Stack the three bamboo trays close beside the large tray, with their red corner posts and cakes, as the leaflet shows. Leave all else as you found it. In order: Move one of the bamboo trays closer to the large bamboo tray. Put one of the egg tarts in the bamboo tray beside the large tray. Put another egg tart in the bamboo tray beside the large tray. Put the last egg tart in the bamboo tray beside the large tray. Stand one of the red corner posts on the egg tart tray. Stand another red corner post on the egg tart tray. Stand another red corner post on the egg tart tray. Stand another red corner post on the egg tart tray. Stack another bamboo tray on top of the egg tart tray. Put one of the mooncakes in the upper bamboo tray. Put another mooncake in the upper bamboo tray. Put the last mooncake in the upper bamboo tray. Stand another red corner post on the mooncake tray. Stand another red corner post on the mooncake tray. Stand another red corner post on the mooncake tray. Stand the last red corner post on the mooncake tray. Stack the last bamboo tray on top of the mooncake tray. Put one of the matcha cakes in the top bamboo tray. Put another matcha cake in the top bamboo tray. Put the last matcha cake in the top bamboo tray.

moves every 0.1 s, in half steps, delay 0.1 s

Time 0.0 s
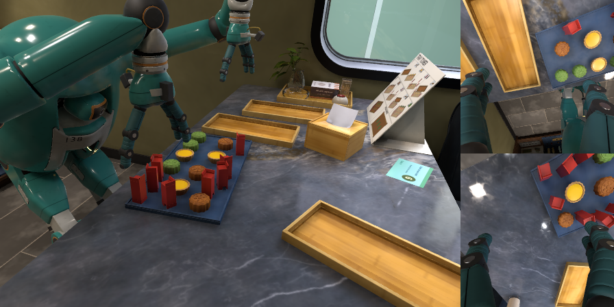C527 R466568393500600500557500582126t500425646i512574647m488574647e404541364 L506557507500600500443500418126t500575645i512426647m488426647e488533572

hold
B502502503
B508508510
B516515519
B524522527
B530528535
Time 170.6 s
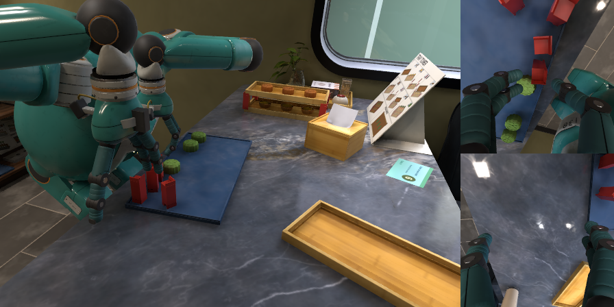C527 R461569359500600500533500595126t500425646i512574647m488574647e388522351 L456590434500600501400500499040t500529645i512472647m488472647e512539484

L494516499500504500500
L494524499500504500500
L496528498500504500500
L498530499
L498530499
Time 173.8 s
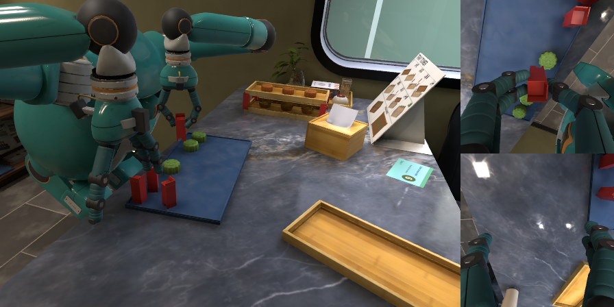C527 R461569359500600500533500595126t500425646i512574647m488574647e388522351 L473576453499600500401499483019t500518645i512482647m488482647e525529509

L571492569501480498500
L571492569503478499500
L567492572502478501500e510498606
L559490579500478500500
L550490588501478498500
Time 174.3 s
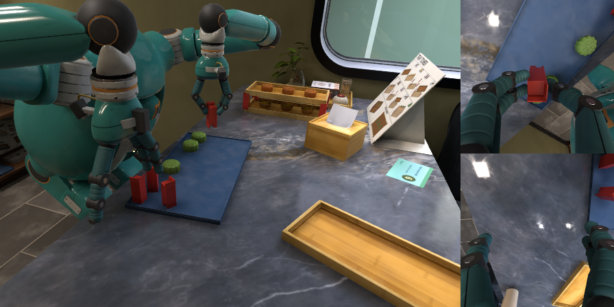C527 R461569359500600500533500595126t500425646i512574647m488574647e388522351 L492574472499600500407499464019t500518645i512482647m488482647e529530539

L542490590503480499500
L537492592502480501500
L537490592502478501500e463492618
L538490593500478500500
L537490592500480500500
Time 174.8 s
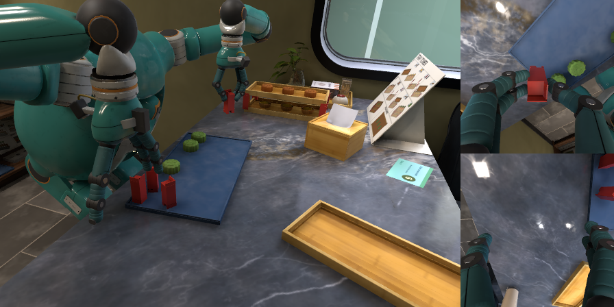C527 R461569359500600500533500595126t500425646i512574647m488574647e388522351 L503571497499600500416499445019t500518645i512482647m488482647e521529571

L535490591503480499500
L536490589503478499500
L537490592500478500500
L533492595500478500500
L530492593501480498500
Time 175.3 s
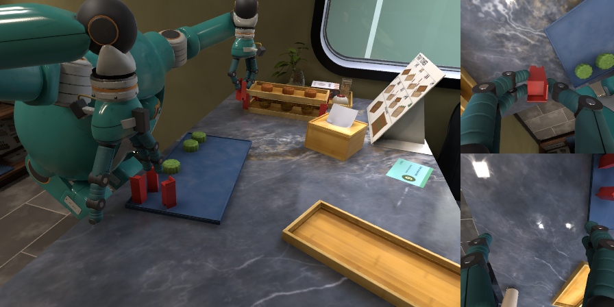C527 R461569359500600500533500595126t500425646i512574647m488574647e388522351 L513569522500600499429499430019t500518645i512482647m488482647e498525597

L526492596503478499500
L519494597500478500500
L512496602500478500500
L508496605500480500500e394474528
L509498603500480500500
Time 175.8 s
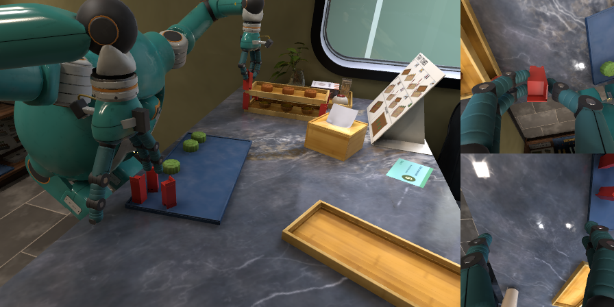C527 R461569359500600500533500595126t500425646i512574647m488574647e388522351 L518567549500600499445499417019t500518645i512482647m488482647e469517609

L510498601500478500500e424492513
L508498600500478500500
L507502593500480500500
L505520576500484500500e461500503
L504538554501488498500
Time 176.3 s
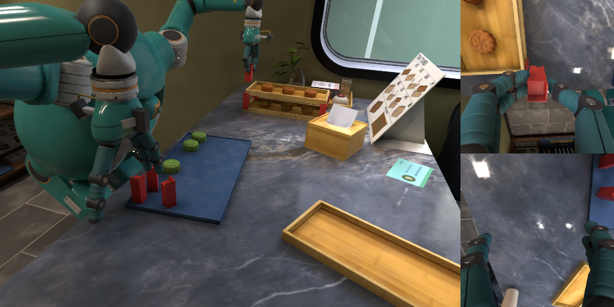C527 R461569359500600500533500595126t500425646i512574647m488574647e388522351 L520568576499600498462498408019t500518645i512482647m488482647e452515611

L504544529
L500540509502498501500
L498522499
hold
L500500500
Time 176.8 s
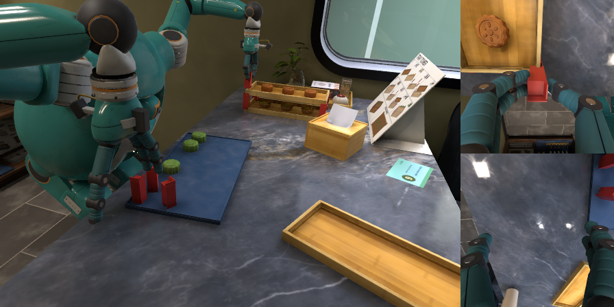C527 R461569359500600500533500595126t500425646i512574647m488574647e388522351 L520576581499600498465498406019t500518645i512482647m488482647e451515610

hold
hold
L500506500
L500510500
L500512500
L498510499
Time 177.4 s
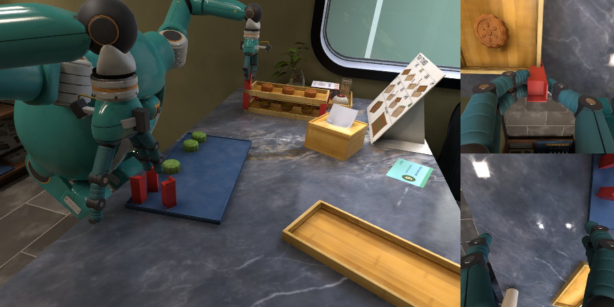C527 R461569359500600500533500595126t500425646i512574647m488574647e388522351 L520578581500600498465498406019t500518645i512482647m488482647e451515610

L498510499
L499510502
L500508500
L500506500
hold
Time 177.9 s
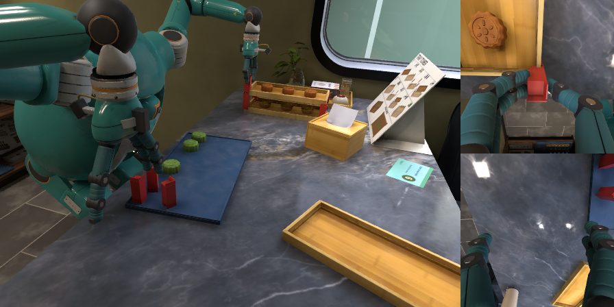C527 R461569359500600500533500595126t500425646i512574647m488574647e388522351 L520581581500600498465498406019t500518645i512482647m488482647e451515610

hold
Lt500488496i500510497m500509497
Lt500496499i500503499m500503499
Lt500501500i500499500m500499500
Lt500502500i500498500m500498500
Lt500503500i500497500m500497500
Lt500504500i500496500m500496500
Lt500509500i500491500m500491500
hold
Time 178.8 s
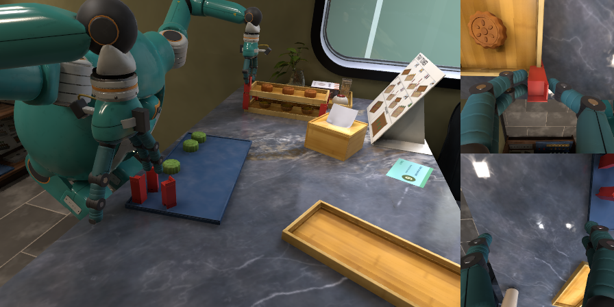C527 R461569359500600500533500595126t500425646i512574647m488574647e388522351 L520581581500600498465498406031t500524646i512476647m488477647e451515610

Li500495500
hold
hold
hold
L500476500
L499450497e497504501
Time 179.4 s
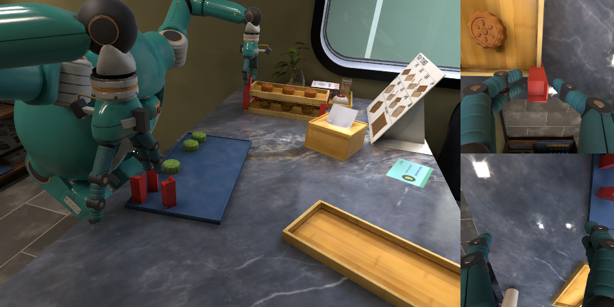C527 R461569359500600500533500595126t500425646i512574647m488574647e388522351 L520579581500600498465498406041t500530646i512471647m488471647e451515610

L497426487503502499500
L497416474503508499500
L495440444502518501500
L495474415502526501500
L494496401502532501500e568512498
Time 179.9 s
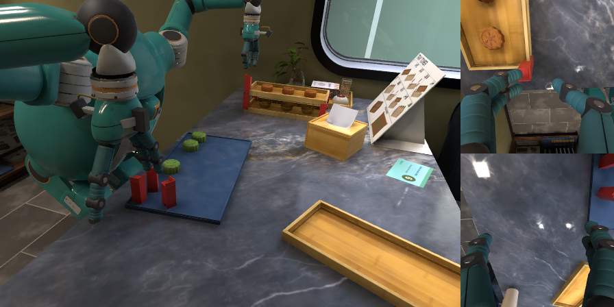C527 R461569359500600500533500595126t500425646i512574647m488574647e388522351 L519563570500600500454501411041t500530646i512471647m488471647e457515610

L492504395499532502500
L491506397497532501500
L489508401499534502500
L488506403500534500500
L488506403498532499500
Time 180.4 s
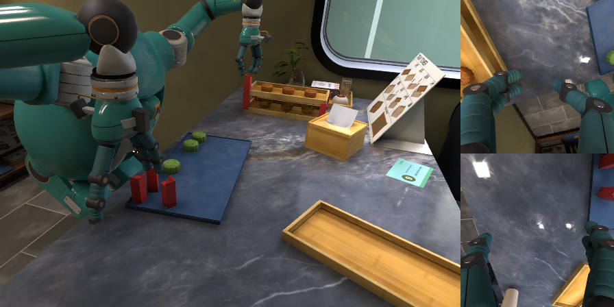C527 R461569359500600500533500595126t500425646i512574647m488574647e388522351 L516564542500600501429501430041t500530646i512471647m488471647e481520606

L491504402497532501500
L491504402499532502500
L487508402500532500500e604526422
L481510403500532500500
L474512404500534500500
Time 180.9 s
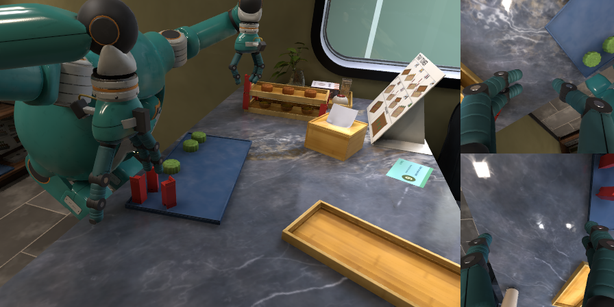C527 R461569359500600500533500595126t500425646i512574647m488574647e388522351 L513566515500600501411500454041t500530646i512471647m488471647e510527587

L470516404497534501500
L467516405497532501500
L469516406500532500500e553510390
L466516407500532500500e539498394
L464518406497532501500t500499500i500501500m500501500e526488399
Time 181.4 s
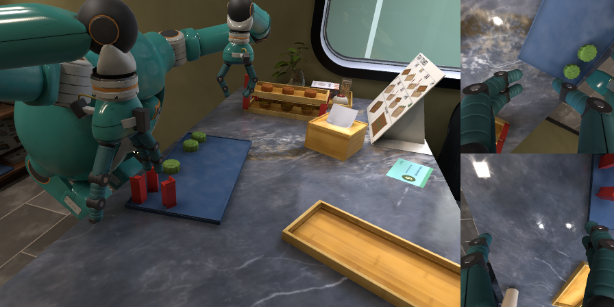C527 R461569359500600500533500595126t500425646i512574647m488574647e388522351 L504570489500600501401500484041t500530646i512471647m488471647e526531558

L464518406497532501500
L466518407500532500500
L467516410500532500500
L469514411498534499500e498504401
L468514408497532501500
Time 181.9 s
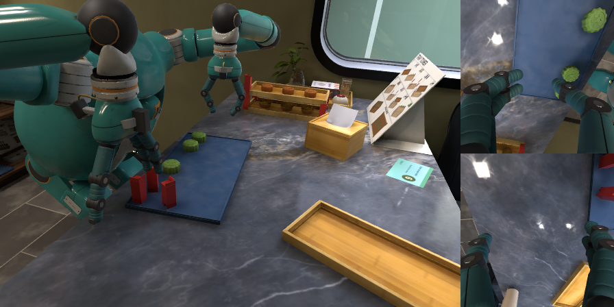C527 R461569359500600500533500595126t500425646i512574647m488574647e388522351 L495575464500600501401500515040t500529646i512472647m488472647e529531528

L467514405497532501500
L462514405498532499500
L459514408498532499500
L454510412498532499500
L450508412498534499500
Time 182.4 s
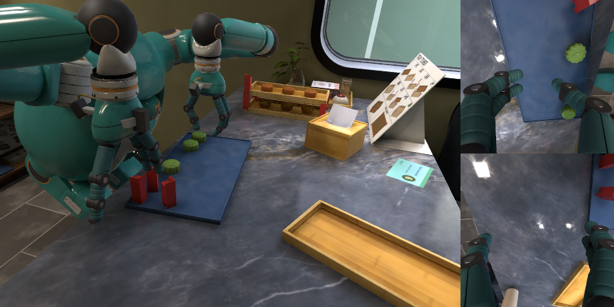C527 R461569359500600500533500595126t500425646i512574647m488574647e388522351 L484578439500600501410500544040t500529646i512472647m488472647e522533501

L448508411499534502500
L448508411499532502500
L452510413498532499500
L453512416498532499500
L462522429498526499500
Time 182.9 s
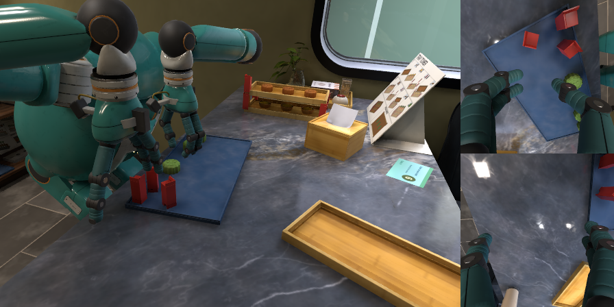C527 R461569359500600500533500595126t500425646i512574647m488574647e388522351 L471581415500600501428499569040t500529646i512472647m488472647e507534479

L472534444498520499500
L487540469497512501500
L498538490
L502522501
hold
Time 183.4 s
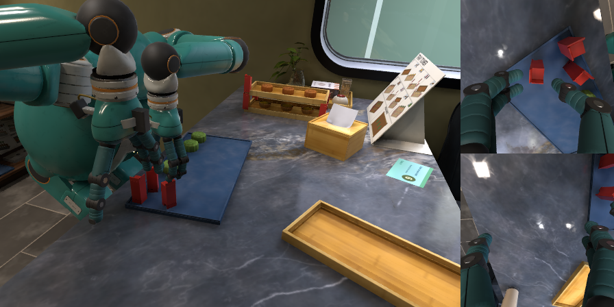C527 R462569359500600500533500595126t500425646i512574647m488574647e388522351 L467590407500600500435500576040t500529646i512472647m488472647e501538473

L500500500
hold
L502502501
L503508499
L503514499500502500500
L501522498500504500500
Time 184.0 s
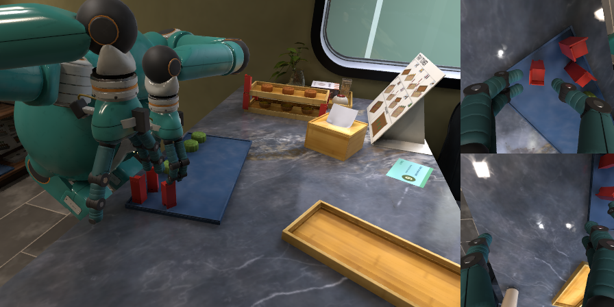C527 R461569359500600500533500595126t500425646i512574647m488574647e388522351 L468591407500600500435500576040t500529646i512472647m488472647e502539474

L501528498
L500532500
L499532502
L498526499
L498516499
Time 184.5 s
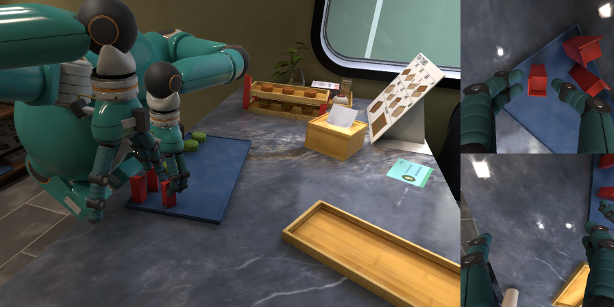C527 R461569359500600500533500595126t500425646i512574647m488574647e388522351 L468599407500600500436500577040t500529646i512472647m488472647e502544474

L500508500
L500502500
hold
Lt500496500i500505500m500505500
Lt500488500i500513500m500512500
Lt500488500m500512500
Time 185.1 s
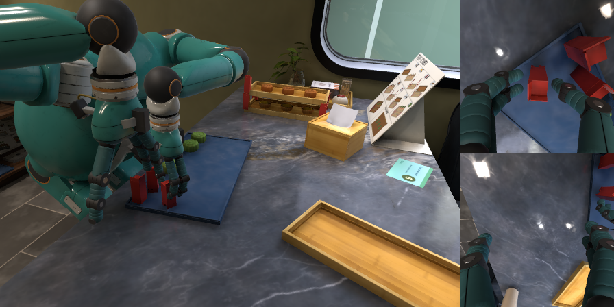C527 R461569359500600500533500595126t500425646i512574647m488574647e388522351 L468600407500600500436500577036t500527646i512474647m488474647e502544473

Lt500494500i500505500m500505500
Lt500495498i500504498m500504498
Lt500489495i500508496m500508496
Lt500484493i500513495m500513495
Lm500512496
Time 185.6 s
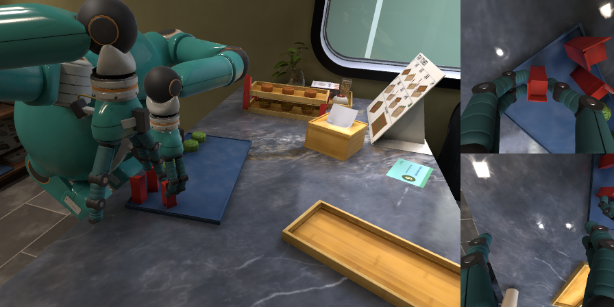C527 R461569359500600500533500595126t500425646i512574647m488574647e388522351 L468600407500600500436500577020t500519645i512482646m488482646e502544473

hold
hold
L500476500
L500446500
L502418501
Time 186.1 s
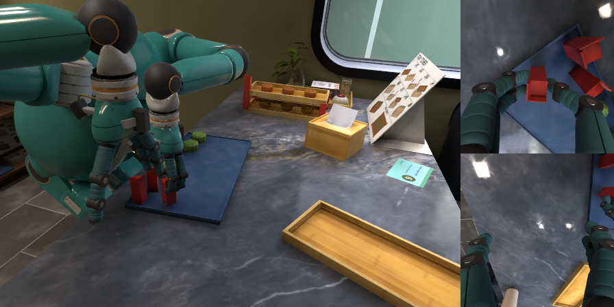C527 R461569359500600500533500595126t500425646i512574647m488574647e388522351 L467594407500600500436500577019t500519645i512482646m488482646e502541473

L507406508500496500500
L524422537500488500500
L540446567500480500500
L548472587502474501500
L548486596502470501500
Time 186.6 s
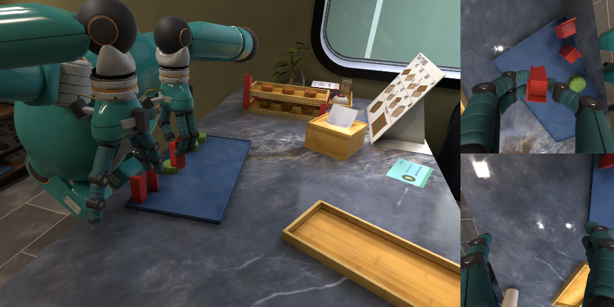C527 R461569359500600500533500595126t500425646i512574647m488574647e388522351 L475577420500600500426500568019t500519645i512482646m488482646e511532484

L549492598502470501500e562480591
L551492599503470499500e551462599
L552492597503470499500
L553494596502470501500
L555492595500470500500
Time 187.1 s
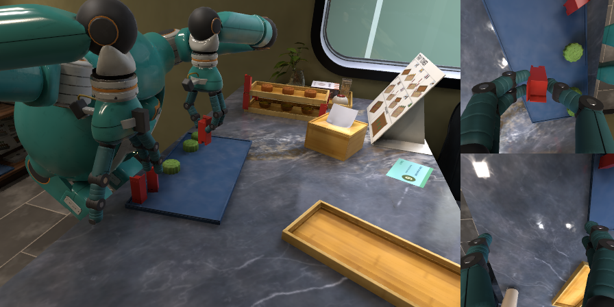C527 R461569359500600500533500595126t500425646i512574647m488574647e388522351 L489574446500600500410500545019t500519645i512482646m488482646e525528511

L555492597502470501500
L553492596502472501500e516494611
L552494597502472501500
L550494597502470501500
L546492597502470501500
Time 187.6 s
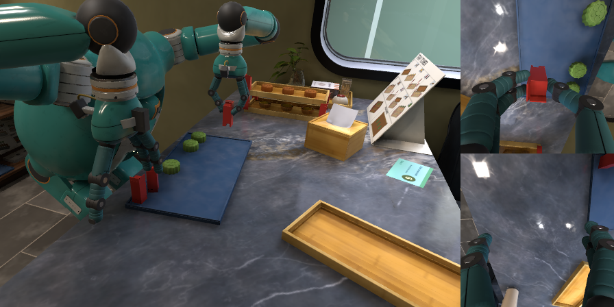C527 R461569359500600500533500595126t500425646i512574647m488574647e388522351 L503573473500600500402500518019t500519645i512482646m488482646e528528542

L542490595500470500500
L540488594501470498500e470490610
L540486598503472499500
L539484600502472501500
L540486598502470501500
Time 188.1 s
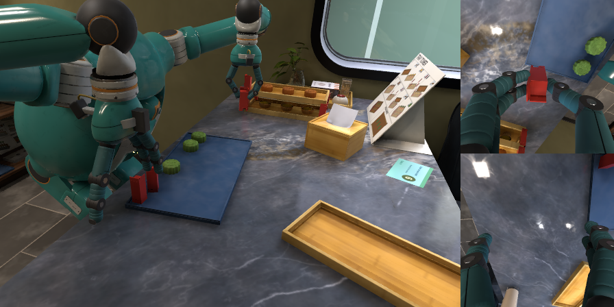C527 R461569359500600500533500595126t500425646i512574647m488574647e388522351 L514569500500600500400500490019t500519645i512482646m488482646e519526573

L539488597502470501500
L539488597500472500500e429488588
L541486601501472498500
L541484601501470498500
L543484602502470501500
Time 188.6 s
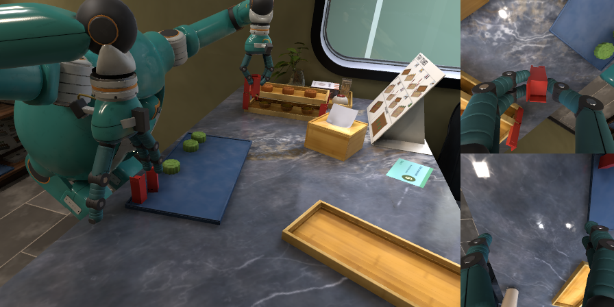C527 R461569359500600500533500595126t500425646i512574647m488574647e388522351 L525566527500600500407500463019t500519645i512482646m488482646e500524596

L544484600502472501500
L542486599501472498500
L541486601501470498500
L541486601502470501500
L539486600502470501500
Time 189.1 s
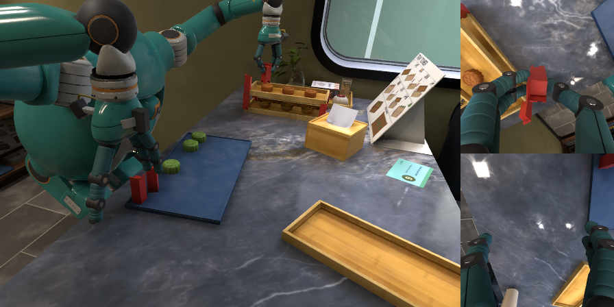C527 R461569359500600500533500595126t500425646i512574647m488574647e388522351 L536561555499600500421499439019t500519645i512482646m488482646e484522605

L534486602501470498500
L519492606501470498500
L503500606501470498500e449494517
L488504606501470498500
L479504606501470498500
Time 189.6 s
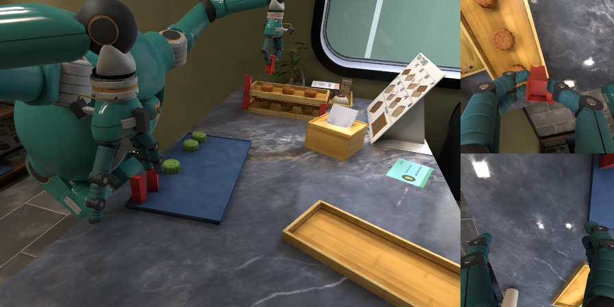C527 R461569359500600500533500595126t500425646i512574647m488574647e388522351 L540560583500600499441499419019t500519645i512483646m488482646e471520609

L474504606503470499500
L476504606501472498500e453496510
L479510606501472498500
L481522596501474498500
L485548566502482501500
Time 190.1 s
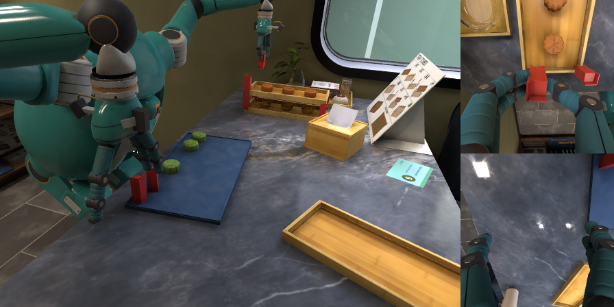C527 R461569359500600500533500595126t500425646i512574647m488574647e388522351 L533563611501600500465500406019t500519645i512483646m488482646e459518611

L491568531500490500500
L496564509
L498546504e496508503
L499524502
hold
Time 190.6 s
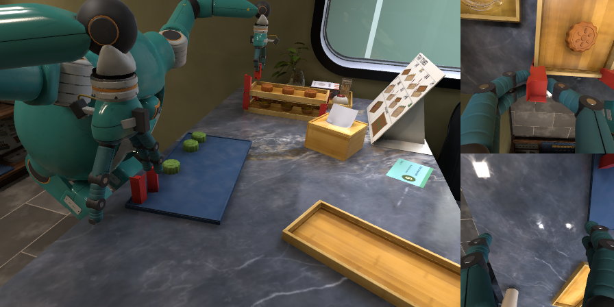C527 R461569359500600500533500595126t500425646i512574647m488574647e388522351 L532577616501600500469500405019t500519645i512483646m488482646e456519612

hold
hold
L500504500
L497510501
L497512501
L500510500
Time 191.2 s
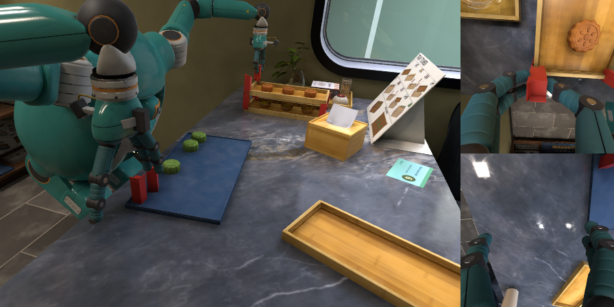C527 R461569359500600500533500595126t500425646i512574647m488574647e388522351 L531579616501600500469500405019t500519645i512483646m488482646e456519612

L500510500
L500510500
L500508500
L498506499
hold
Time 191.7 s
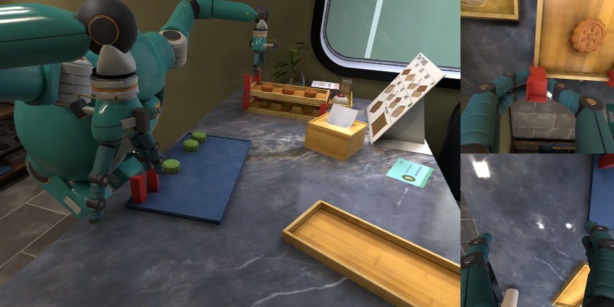C527 R461569359500600500533500595126t500425646i512574647m488574647e388522351 L531581616501600500469500405019t500519645i512483646m488482646e456519612

L499500502
hold
hold
Lt500489496i500509497m500509497
Lt500496499i500503499m500503499
Lt500501500i500499500m500499500
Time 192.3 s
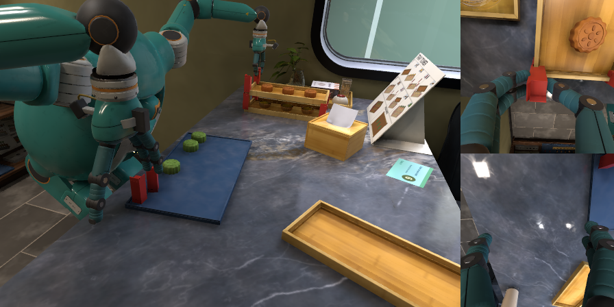C527 R461569359500600500533500595126t500425646i512574647m488574647e388522351 L531581616501600500469500405019t500519645i512482646m488482646e456519612

Lt500502500i500498500m500498500
Lt500503500i500497500m500497500
Lt500504500i500496500m500496500
Lt500509500i500491500m500492500
Lt500507500
Lt500505500m500494500
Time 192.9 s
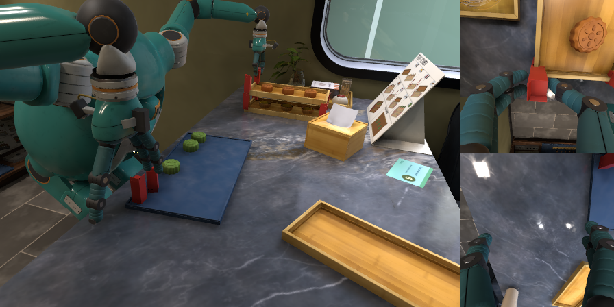C527 R461569359500600500533500595126t500425646i512574647m488574647e388522351 L531581616501600500469500405034t500527645i512475646m488475646e456519612

hold
hold
Lt500501500
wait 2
L500476500
L499450497
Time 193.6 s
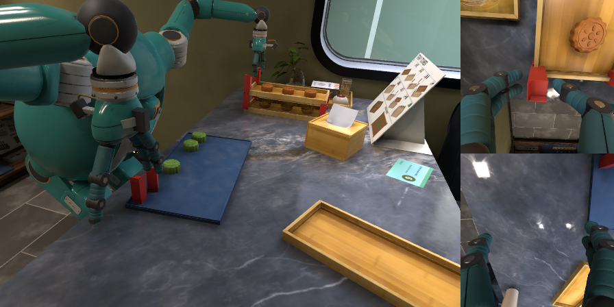C527 R461569359500600500533500595126t500425646i512574647m488574647e388522351 L531580616501600500469500405042t500530645i512471646m488471646e456519612

L501426489501500503500
L504418478501498503500e517498497
L513438448501496503500
L518468419499496502500
L520490402500496500500
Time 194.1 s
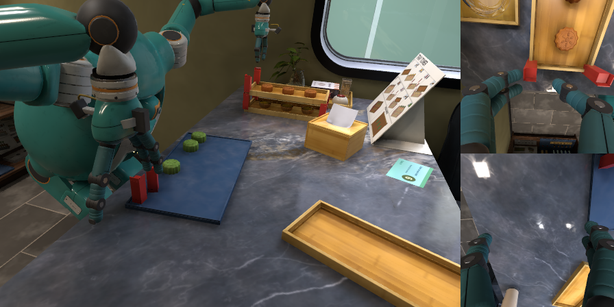C527 R461569359500600500533500595126t500425646i512574647m488574647e388522351 L533563608500600500471500404042t500530645i512471646m488471646e460518611

L519500400500494500500
L520504398500494500500
L518506397499494502500e550512494
L512506396497494501500
L503506401498494499500
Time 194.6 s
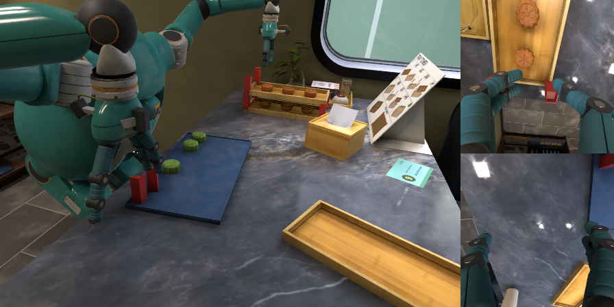C527 R461569359500600500533500595126t500425646i512574647m488574647e388522351 L538563580500600501476500403042t500530645i512471646m488471646e472519609

L487508404500494500500
L473510406500494500500
L462512410498494499500t500499500
L457512411497494501500
L456512409497494501500
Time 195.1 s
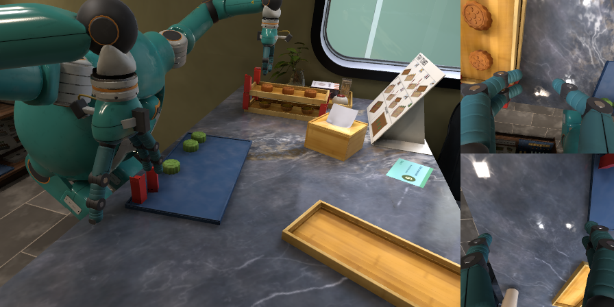C527 R461569359500600500533500595126t500425646i512574647m488574647e388522351 L532566554500600501481501402041t500530645i512471646m488471646e481521606

L456514409500494500500
L458512410500494500500
L459512408499494502500
L456512409497494501500e570514454
L453512410497494501500
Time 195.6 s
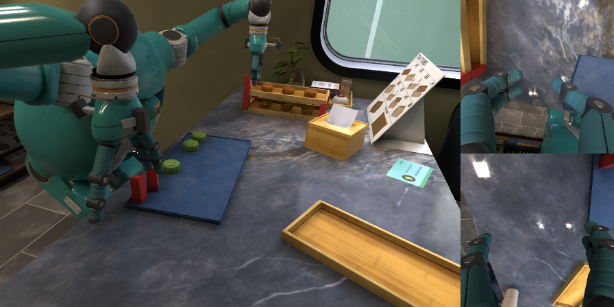C527 R461569359500600500533500595126t500425646i512574647m488574647e388522351 L520569529500600501486501401041t500529645i512471646m488471646e498525597

L455510411499494502500
L458512410499494502500
L460510411500494500500
L458508410500494500500e565502401
L459512408499494502500m500501500
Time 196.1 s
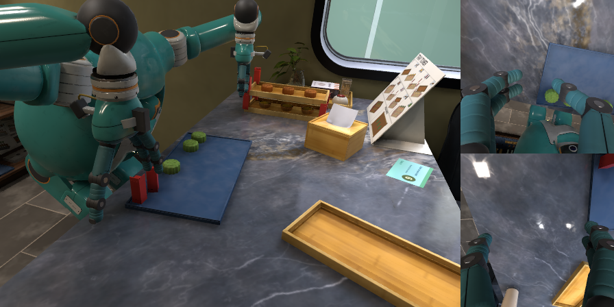C527 R462569359500600500533500595126t500425646i512574647m488574647e388522351 L509572505500600501492501400041t500529645i512471646m488471646e519528574

L459514408497494501500
L458514410498494499500
L458514410500494500500
L458512410499494502500e517494390
L455512411497494501500
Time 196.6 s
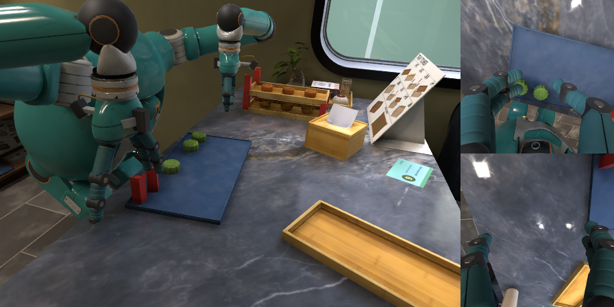C527 R461569359500600500533500595126t500425646i512574647m488574647e388522351 L497576479500600501497501400040t500529645i512471646m488472646e529528543

L453512414498494499500
L449512414498494499500
L445510417498494499500
L439510420500496500500
L436508423499496502500
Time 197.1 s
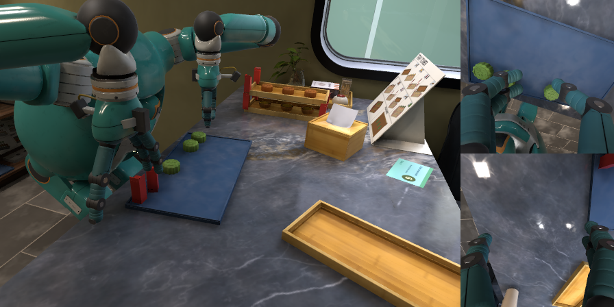C527 R461569359500600500533500595126t500425646i512574647m488574647e388522351 L483579456500600500503500400040t500529645i512471646m488472646e526528513

L433508424497494501500
L433506424498494499500t500496500i500503500m500502500
L433506424500494500500t500500501i500500501m500499500e449486414
L436506423497494501500t500496500i500503500m500503500
L438510427497494501500t500501500i500499500m500500501
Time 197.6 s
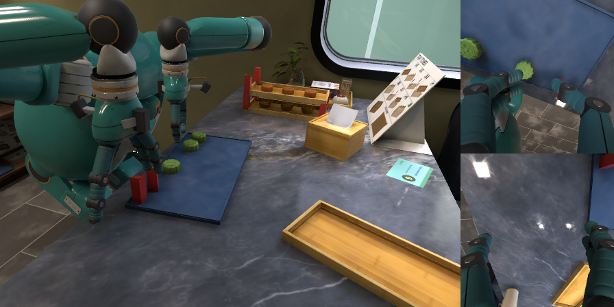C527 R461569359500600500533500595126t500425646i512574647m488574647e388522351 L465581435500600501508501400038t500528646i512472647m488472646e513525489

L448520438
L459532453498498499500t500502500i500499500m500499500
L477538475498498499500
L495536493
L500522500
